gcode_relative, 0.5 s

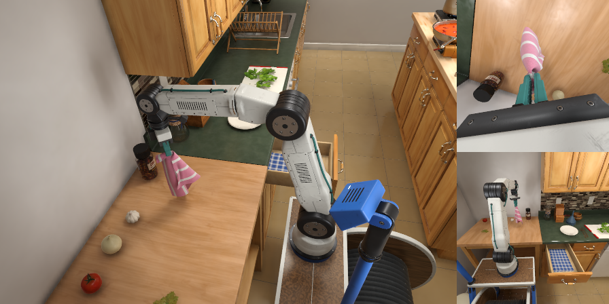R 789 -62 1213, 0 0 -100, -61 80 1, 7. Camera 305 666 1924, 24 -71 -66, -96 -26 -8

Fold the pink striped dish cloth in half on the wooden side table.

G91 G1 X10.4 Y9.4 Z-56.3 A0.1 B0.2 C-6.0 S7.6
